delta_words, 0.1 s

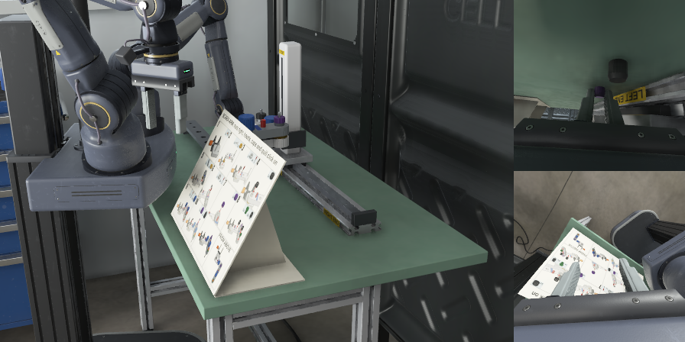R -178 332 1168, 0 100 0, -86 0 51, 60. L 3 646 1786, 44 64 -63, 82 0 57, 15. Base. Camera 664, -1 34 94, 100 2 0

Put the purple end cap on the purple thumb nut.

R right 0 L up 5 away 2 tipaway 0 close 8 B500500500
